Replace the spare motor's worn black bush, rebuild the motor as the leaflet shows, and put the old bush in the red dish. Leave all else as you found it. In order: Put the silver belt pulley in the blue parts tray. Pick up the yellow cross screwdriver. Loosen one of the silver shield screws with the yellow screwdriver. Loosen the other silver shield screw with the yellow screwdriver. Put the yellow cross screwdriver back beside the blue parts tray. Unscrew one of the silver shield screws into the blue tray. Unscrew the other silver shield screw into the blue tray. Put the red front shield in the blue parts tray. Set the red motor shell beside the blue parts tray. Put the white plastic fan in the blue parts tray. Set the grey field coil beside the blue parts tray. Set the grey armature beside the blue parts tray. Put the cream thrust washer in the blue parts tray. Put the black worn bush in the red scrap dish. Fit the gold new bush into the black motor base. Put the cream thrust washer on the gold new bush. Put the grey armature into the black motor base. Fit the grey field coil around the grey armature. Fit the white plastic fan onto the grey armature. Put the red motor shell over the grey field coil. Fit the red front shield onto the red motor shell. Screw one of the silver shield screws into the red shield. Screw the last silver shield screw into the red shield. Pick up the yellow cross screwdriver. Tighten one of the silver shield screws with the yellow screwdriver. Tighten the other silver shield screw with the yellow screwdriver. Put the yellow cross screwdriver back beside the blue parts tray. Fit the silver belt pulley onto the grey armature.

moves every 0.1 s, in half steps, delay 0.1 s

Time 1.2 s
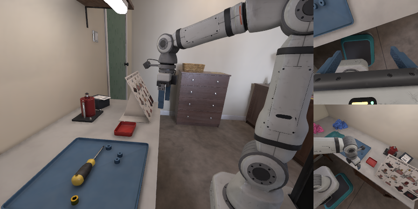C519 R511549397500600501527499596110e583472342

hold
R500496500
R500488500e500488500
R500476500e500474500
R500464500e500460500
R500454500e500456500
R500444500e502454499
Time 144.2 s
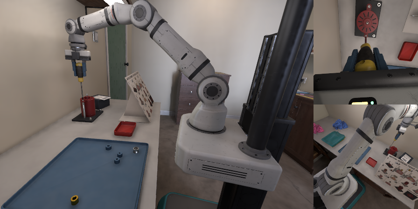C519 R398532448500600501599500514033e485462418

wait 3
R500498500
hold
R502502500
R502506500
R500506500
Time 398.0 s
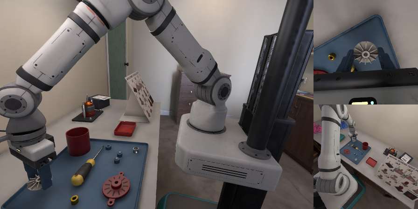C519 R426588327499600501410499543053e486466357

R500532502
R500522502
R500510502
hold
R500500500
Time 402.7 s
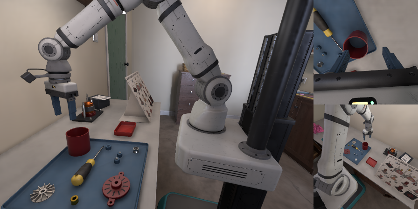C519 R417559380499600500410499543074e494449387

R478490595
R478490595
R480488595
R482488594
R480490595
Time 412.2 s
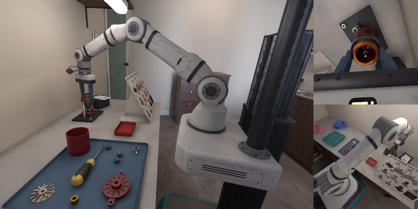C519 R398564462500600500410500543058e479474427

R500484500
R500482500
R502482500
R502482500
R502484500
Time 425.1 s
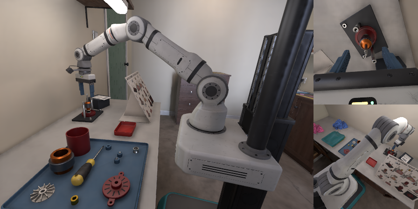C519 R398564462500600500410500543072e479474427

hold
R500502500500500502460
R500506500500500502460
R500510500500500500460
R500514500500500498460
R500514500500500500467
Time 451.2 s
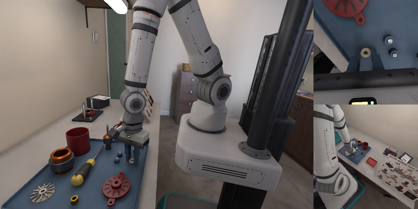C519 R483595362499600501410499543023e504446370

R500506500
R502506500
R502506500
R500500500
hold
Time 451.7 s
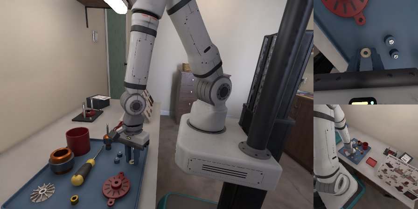C519 R483596362499600500410499543023e503446370

hold
hold
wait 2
R500500500500500500515
R500500500500500500509
hold
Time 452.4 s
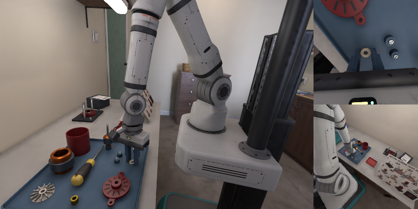C519 R483596362499600501410499543025e503446370

hold
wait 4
R502488500
R502474500
R502458498
R500446498
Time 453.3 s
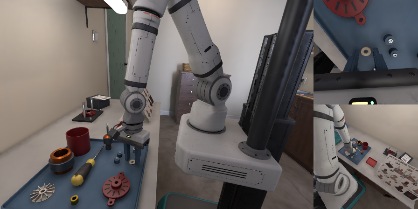C519 R483593362499600501410499543032e508443372

R500430498
R500418500
R500410500
R496408503
R490410512
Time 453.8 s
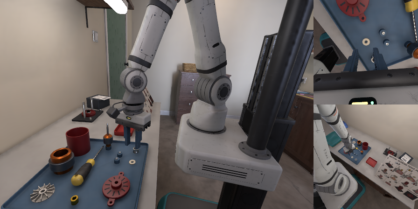C519 R483573361499600500410499543032e528432381

R482418523
R465444543
R447472560
R435490570
R433496570
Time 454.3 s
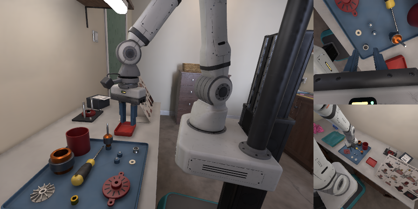C519 R474558371499600500410499543032e534430388

R435498570
R435498570
R435498572
R435498572
R435500572
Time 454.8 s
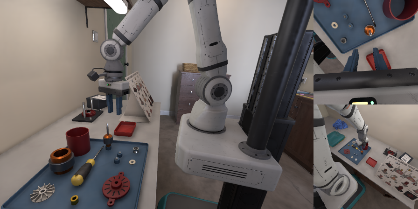C519 R458557389500600500410500543032e523433392

R433502572
R431502571
R431502571
R431500571
R431498573
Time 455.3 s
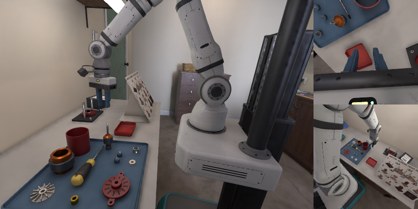C519 R441557407500600500410500543032e510439399

R433496572
R435498570
R437500570
R439502571
R442502577
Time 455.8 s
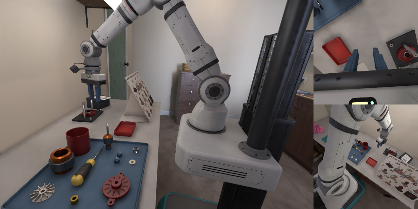C519 R424557425500600500410500543032e498447408

R445500579
R447500578
R447500578
R448500576
R450502576
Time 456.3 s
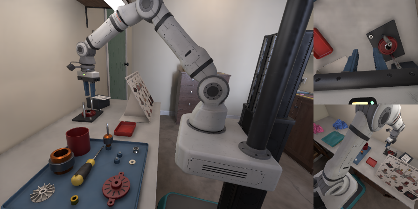C519 R410557445500600500410500543032e488459418

R453504569
R458508560
R467518546
R478528534
R486538523
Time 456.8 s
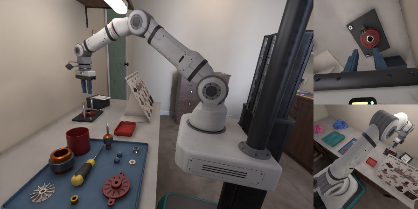C519 R399560460500600500410500543032e480472426

R493542516
R497546507
R500548500
R500550498
R500548498
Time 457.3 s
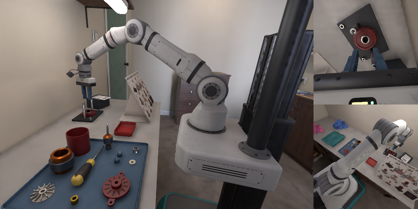C519 R398571463499600500410499543032e477478428

R500544500
R502538500
R502530500
R502522500
R500510500
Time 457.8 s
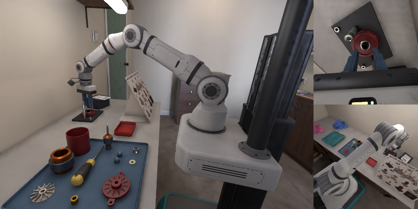C519 R398581462499600500410499543032e475482429

hold
hold
R500500500
hold
R500502500
R500506500
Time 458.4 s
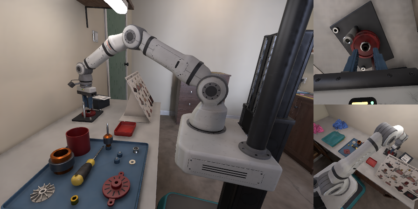C519 R398582463499600501410499543032e475482429

R500510500
R500512500
R502512500
R502512500
R502512500
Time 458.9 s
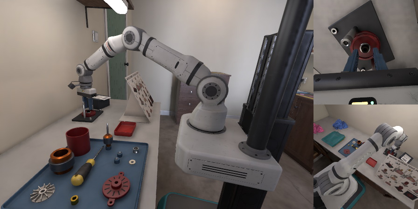C519 R398585463499600501410499543032e474483429

R500510500
R502510498
R502510498
R502508498
hold
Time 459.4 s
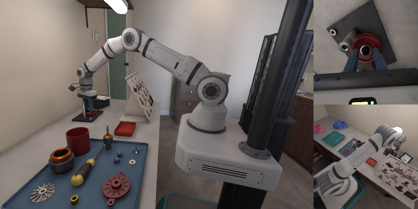C519 R398588462499600501410499543032e473485429

hold
R500498500
hold
R500498500500500500468
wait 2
R500500500
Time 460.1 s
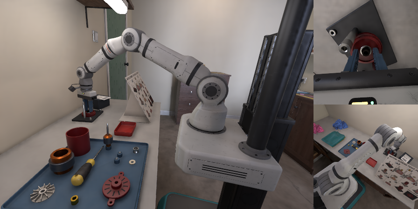C519 R398588462499600501410499543022e473485429

hold
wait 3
R500498500
R500496500
R500492500
R500490500
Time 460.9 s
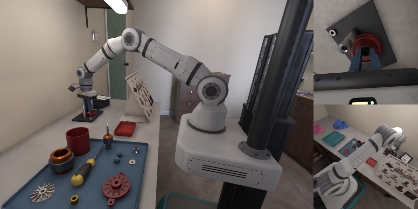C519 R398587462499600501410499543016e474484429

R500488500
R500488500
R500488500
R500488500
R500486500
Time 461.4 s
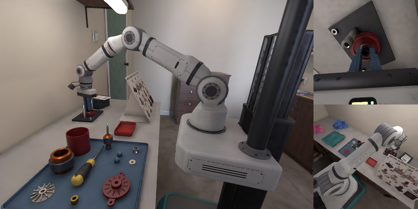C519 R398585462499600501410499543016e474483429

R500486500
R500486500
R500488500
hold
hold
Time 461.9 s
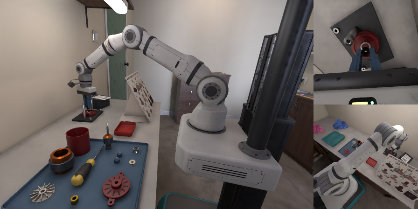C519 R398582462499600501410499543016e475482428

hold
R502488500
R502472500
R502454500
R502444500
R502428498
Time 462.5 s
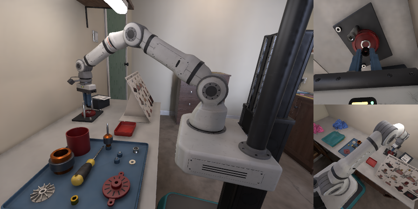C519 R398576462499600501410499543016e477478428

R507420491500502500500
R517432471500512500500
R532454448500524500500
R540478428500532498500
R547492419500536498500
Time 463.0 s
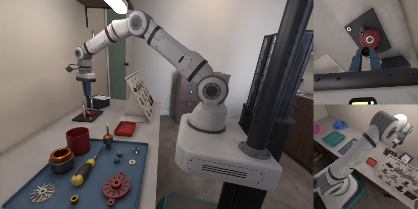C519 R402560455499600501415498553016e484465421

R550502416498536500500
R550504414498536500500
R548502415500538500500
R548502415500538498500
R556502423500534498500
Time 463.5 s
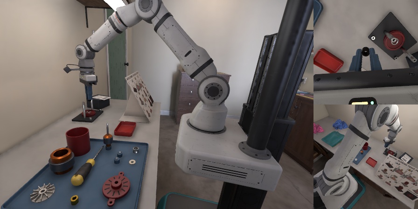C519 R415561433499600501437498577016e493452410

R564506436498530500500
R576514458498522500500
R585522475500512500500
R592524490500506498500
R594526494500506498500
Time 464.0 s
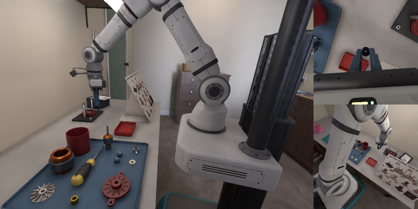C519 R433564421499600501453499588016e503444405

R593526496500506500500
R589526497500506500500
R581522498
R573522500500504498500
R557528498
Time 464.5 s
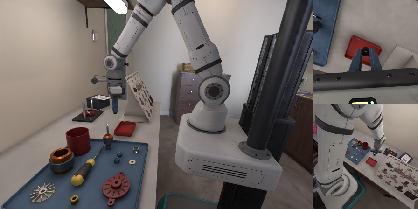C519 R456571420499600501457499590016e512438405

R540538497500504500500
R522544500500502500500
R510546500
R504548501
R502548502
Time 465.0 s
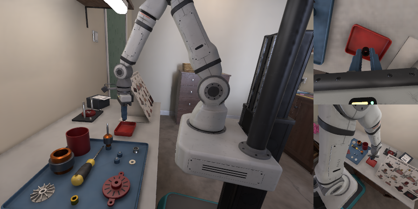C519 R463581420499600501459499591016e507442407

R503544504
R500540502
R500532500
R500522500
R500510500
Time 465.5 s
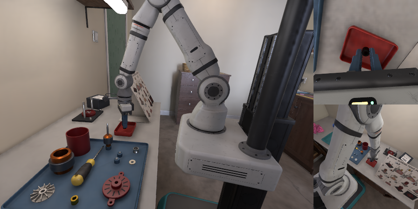C519 R463591421500600501459499591016e499447410

hold
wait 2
R500500500
R500504500
R500506500
R500506500
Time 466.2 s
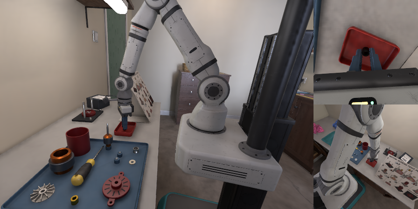C519 R463592421499600501459499591016e498448410

R500504500
R500504500
R500504500
R500504500
R500500500
hold
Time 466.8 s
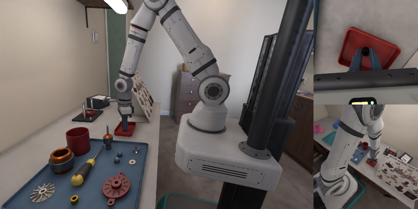C519 R463593421499600501459499591016e498448410

hold
hold
hold
hold
R500500500500500500515
R500500500500500500514
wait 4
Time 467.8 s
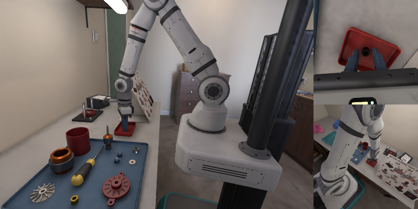C519 R463594421499600501459499591030e498448410

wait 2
R500488500
R498472498500498500500
R498456500500496500500
R500444500500496500500
R500430502500496500500
R502418502500494500500
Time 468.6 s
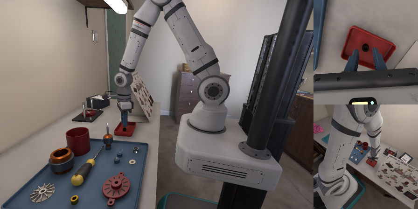C519 R463584421499600501457499590030e507442408

R502410500500492500500
R501408494500492500500
R497420472500488498500
R492436444500484498500
R488462421500480500500
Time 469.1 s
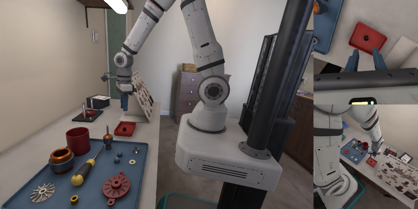C519 R463563417499600501449499586030e523433401

R488482407500480500500
R489494402500480498500
R489498400500480500500
R489500402498478500500
R489500402498478500500
